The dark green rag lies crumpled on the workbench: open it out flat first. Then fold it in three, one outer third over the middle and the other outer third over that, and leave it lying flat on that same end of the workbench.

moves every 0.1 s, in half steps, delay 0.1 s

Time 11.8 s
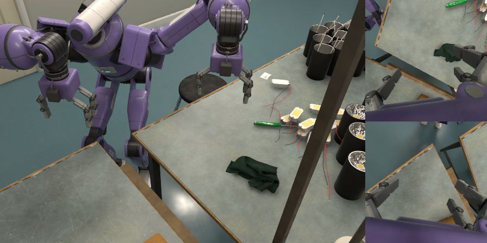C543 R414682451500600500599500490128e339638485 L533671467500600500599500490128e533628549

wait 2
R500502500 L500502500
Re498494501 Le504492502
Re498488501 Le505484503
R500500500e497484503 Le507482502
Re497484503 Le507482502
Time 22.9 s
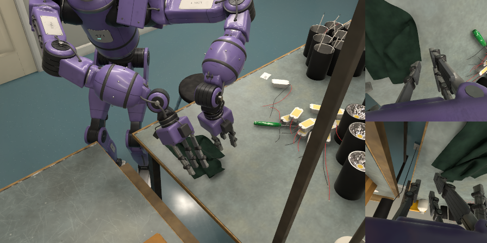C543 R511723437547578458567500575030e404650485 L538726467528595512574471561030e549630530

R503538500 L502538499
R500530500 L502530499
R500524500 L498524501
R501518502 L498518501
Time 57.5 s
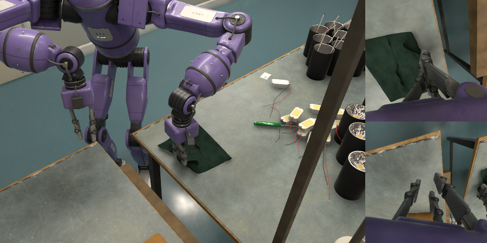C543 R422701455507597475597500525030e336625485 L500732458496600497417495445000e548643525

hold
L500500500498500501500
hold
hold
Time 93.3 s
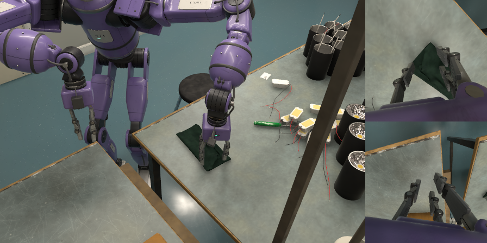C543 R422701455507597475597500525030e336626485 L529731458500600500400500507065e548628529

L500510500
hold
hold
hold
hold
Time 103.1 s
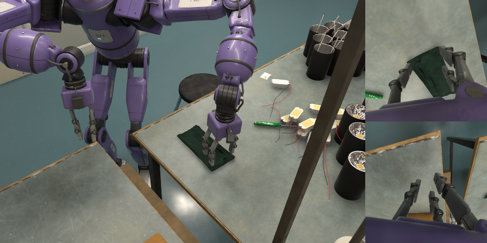C543 R422701455507597475597500525030e336626485 L534726457499600499407498463078e548626531

R500500500500500500540 L505452527500500500540
R498500501500500500540 L509434542500500500540
R500500500500500500540 L512430555500500500540
R500500500500500500540 L514436567500500500540e498448575
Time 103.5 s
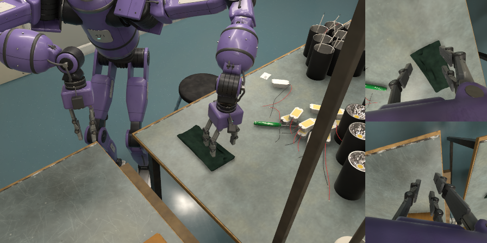C543 R422701455507597475597500525030e336627485 L536715464499600499407499463082e548615542

R501500502500500500540 L516444575501500502540
R500500500500500500540 L517448577
R500500500500500500540 L516452575
R500500500500500500540 L512462561
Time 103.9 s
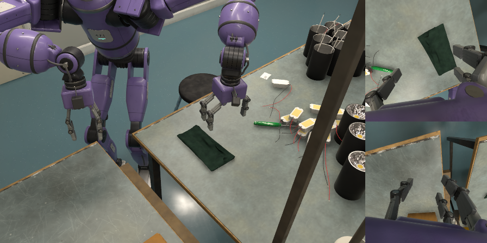C543 R422701455507597475597500525070e336626485 L539702481499600498407498463128e545604560

R500500500500500500540 L509474542
R500500500500500500540 L507488520
R500500500500500500529
hold
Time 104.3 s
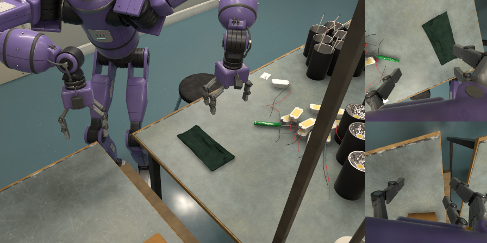C543 R422701456507597475597500525127e336626485 L541697489498600499407498463128e543601566

L499500498
hold
hold
hold
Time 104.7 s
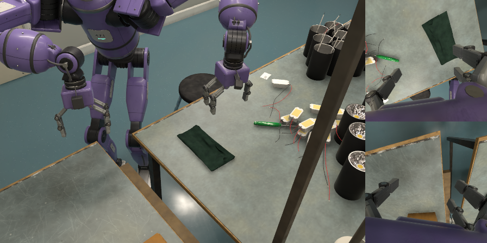C543 R422701456507597475597500525128e336626485 L541697488498600499407498463128e543601566

hold
hold
hold
hold
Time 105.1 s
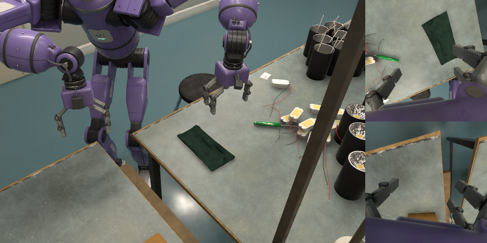C543 R422701455507597475597500525128e336626485 L541698488498600499407498463128e543601566

hold
hold
hold
hold
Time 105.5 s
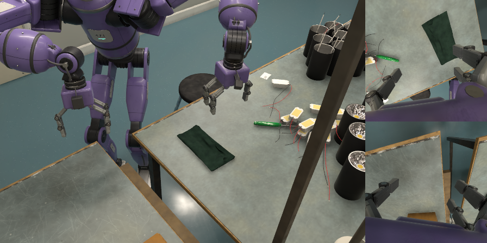C543 R422701455507597475597500525128e336626485 L541698488498600499407498463128e543601566

done
